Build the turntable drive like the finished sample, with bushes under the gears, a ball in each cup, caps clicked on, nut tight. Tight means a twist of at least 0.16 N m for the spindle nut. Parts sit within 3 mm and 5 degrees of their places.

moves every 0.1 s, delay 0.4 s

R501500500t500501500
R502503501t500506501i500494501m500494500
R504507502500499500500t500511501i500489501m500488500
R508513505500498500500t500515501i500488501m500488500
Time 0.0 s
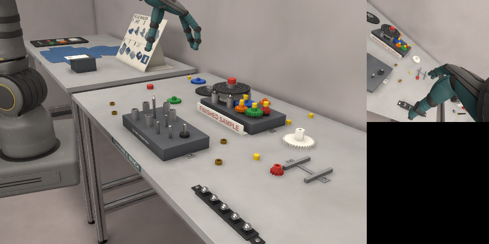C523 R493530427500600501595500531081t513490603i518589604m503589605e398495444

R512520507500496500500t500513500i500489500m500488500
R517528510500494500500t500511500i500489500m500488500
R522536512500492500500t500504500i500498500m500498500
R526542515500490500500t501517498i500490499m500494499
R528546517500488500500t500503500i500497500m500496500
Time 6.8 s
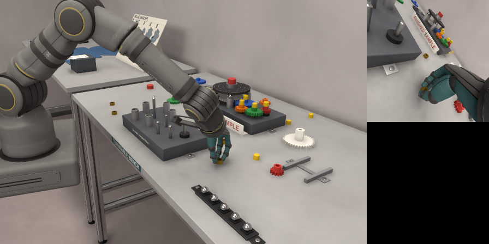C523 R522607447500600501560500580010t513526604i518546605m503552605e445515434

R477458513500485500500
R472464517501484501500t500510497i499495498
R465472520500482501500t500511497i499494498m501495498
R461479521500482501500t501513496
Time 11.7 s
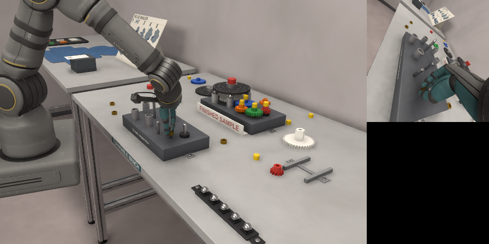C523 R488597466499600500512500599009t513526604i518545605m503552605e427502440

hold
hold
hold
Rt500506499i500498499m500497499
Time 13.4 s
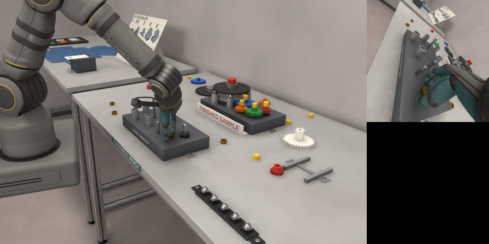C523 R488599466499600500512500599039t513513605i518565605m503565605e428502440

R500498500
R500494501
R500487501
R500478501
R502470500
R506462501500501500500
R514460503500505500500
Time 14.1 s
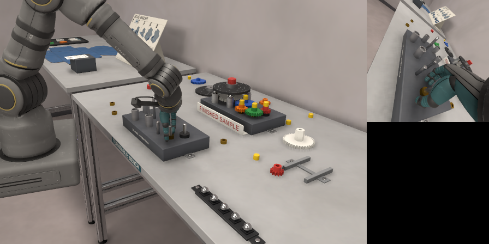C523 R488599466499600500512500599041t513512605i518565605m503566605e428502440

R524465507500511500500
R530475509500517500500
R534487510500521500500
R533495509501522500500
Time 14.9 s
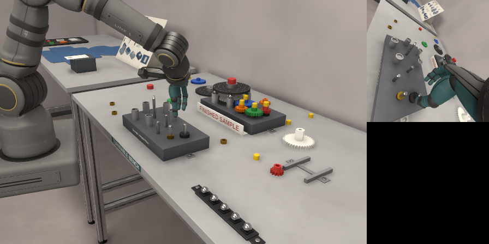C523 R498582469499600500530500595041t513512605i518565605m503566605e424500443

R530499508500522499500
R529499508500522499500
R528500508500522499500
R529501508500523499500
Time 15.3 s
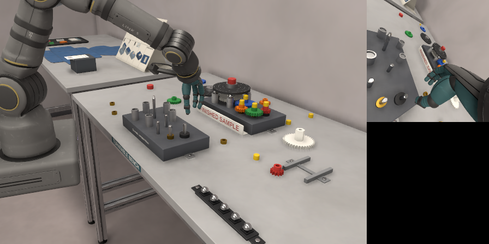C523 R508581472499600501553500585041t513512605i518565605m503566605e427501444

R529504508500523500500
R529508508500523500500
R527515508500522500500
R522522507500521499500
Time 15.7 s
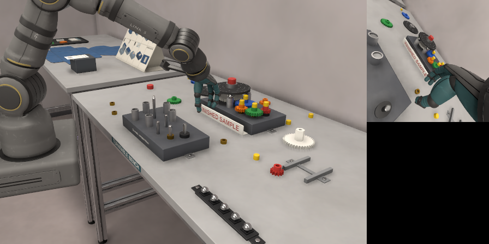C523 R517581475499600501571500570041t513512605i518565605m503566605e430503447

R516530505500520499500
R509533502500517499500
R504534500500513499500
R501528500500509500500
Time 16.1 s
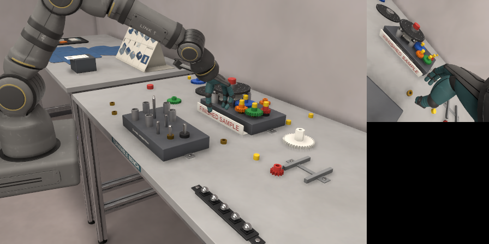C523 R526584477499600501586500550041t513513605i518565605m503566605e435506452

R500521500
R500513500
hold
hold
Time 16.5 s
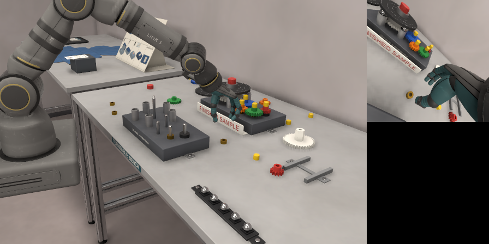C523 R529595478500600501594500534041t513513605i518565605m503566605e438509456

R500501500
hold
R500500500
hold
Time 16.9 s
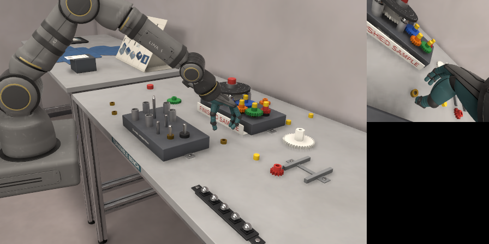C523 R529599478500600501595500531041t513513605i518565605m503566605e439510457

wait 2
R501501499
R501504499
R501508499
R501513499
R501518499
R502521498
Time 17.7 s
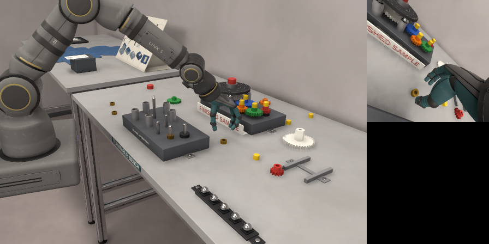C523 R529599478500600501595500531041t513513605i518565605m503566605e440511457

R502520499500500499500
R502517500
R502512500
R501508499
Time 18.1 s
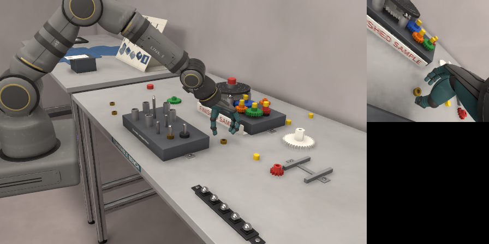C523 R529604478500600501595500531041t513513605i518565605m503566605e442512456

hold
hold
hold
R500500500
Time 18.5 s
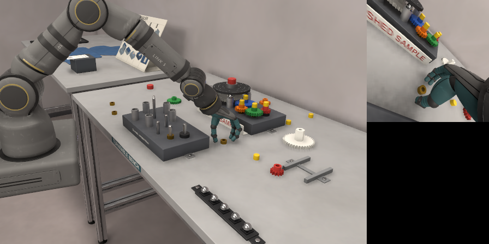C523 R530609478500600501595499531041t513513605i518565605m503566605e444515455

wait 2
Rt500506500i500495500m500495500
hold
Rm500495500
Rt500505500i500496500m500495500
Rt500504500i500496500m500495500
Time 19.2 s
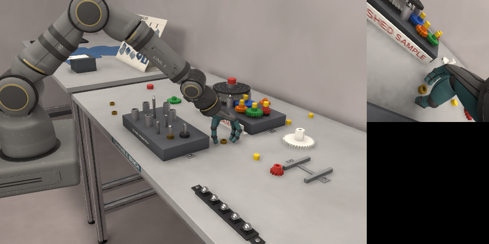C523 R530610478501600501595499531039t513513605i518565605m503565605e445515455

Rt500504500m500495500
Rt500505500i500496500m500495500
Rt500505500m500495500
Rt500505500i500496500m500495500
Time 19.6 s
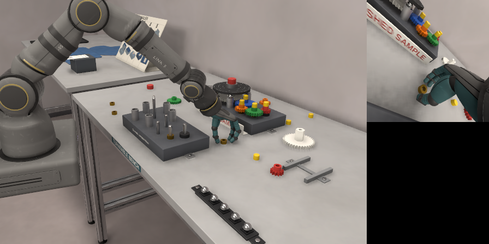C523 R530610478501600501595499531026t513520605i518559605m503558605e445515455

Rt500505500i500496500m500495500
Rt500505500m500495500
Rt500501500i499500500m500499500
Rt500506498i499497499m500499499
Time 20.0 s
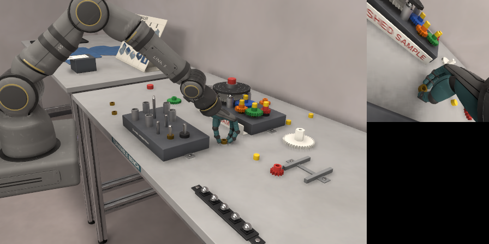C523 R530610478501600501595499531016t513525605i518555605m503552605e445515455

Rt501512496i499494498m500497498
Rt501515495i500491498m501496498
Rm501495498
Ri500491497
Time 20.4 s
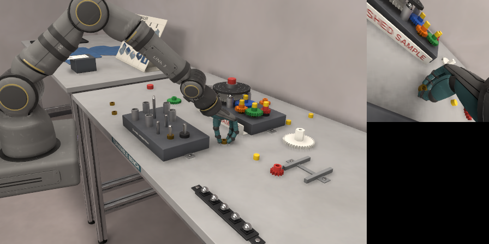C523 R530609478501600501595499531014t513526605i518554605m503551606e445515455

Ri499491497m500494498
hold
hold
R500495500
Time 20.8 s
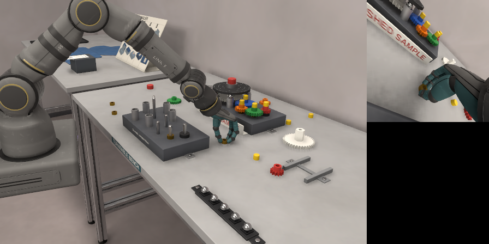C523 R530609478501600501595499531012t513528604i518553605m504551605e445515455

R500490500
R500482501
R500474501
R499465501
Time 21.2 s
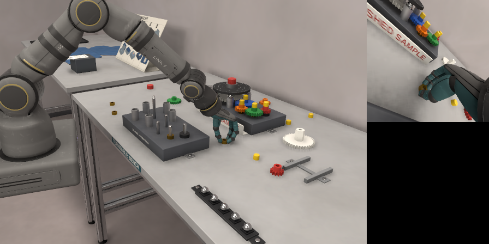C523 R530609478501600501595499531012t513527604i518553605m503550605e444515455

R497458500
R493452499
R487450497499500501500
R476454496
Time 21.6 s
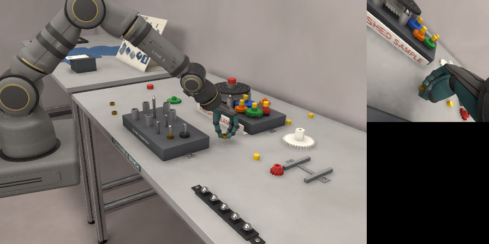C523 R530603478501600501595499531012t513527604i518553605m503550605e441512456

R465462496
R455474497
R449484497
R445494497
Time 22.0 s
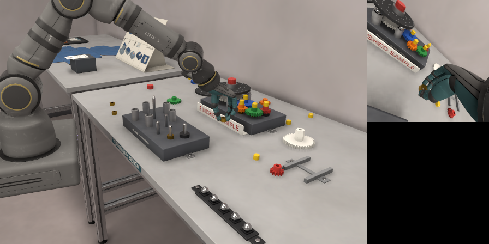C523 R526587478500600500595499531012t513527604i518553605m503550605e433506456

R443500497
R443504496
R444505495
R447507494
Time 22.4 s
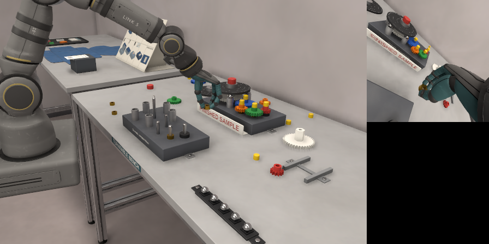C523 R512581477501600500595499531012t513527604i518553605m503550605e419498453

R452508493
R460509494
R468509495
R478507497
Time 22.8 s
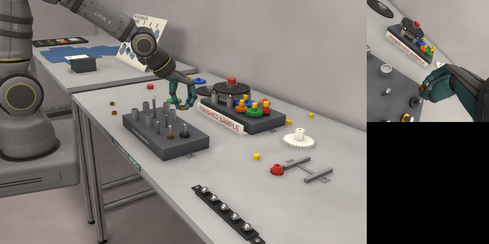C523 R494582475501600500595499531012t513527604i518553605m503550605e404495446

R485506498t499513495
R492503498
hold
hold
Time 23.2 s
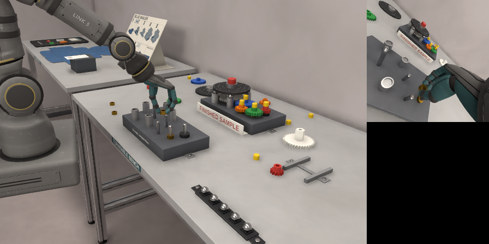C523 R482584473500600500595499531012t513527604i518553605m503550605e395495442

hold
R501500500
Rt501513496m501494497
hold
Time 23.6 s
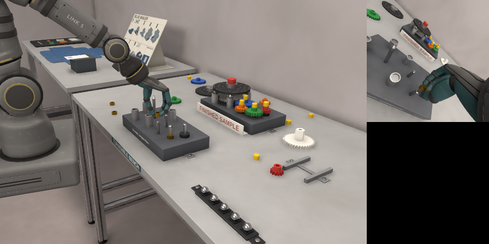C523 R480585473500600500595500531012t512527604i518553605m503550606e394495441

hold
hold
hold
R500502499
R500505499
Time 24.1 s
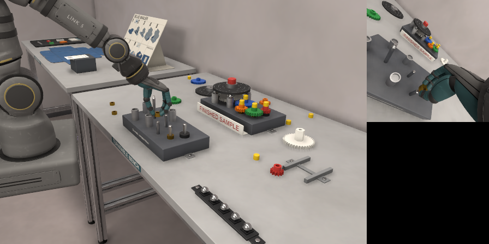C523 R480585473500600500595500531012t512527604i518553605m504550605e394495441

R500507499
R501507499501501500500
R501507499
R501506499
R501505499
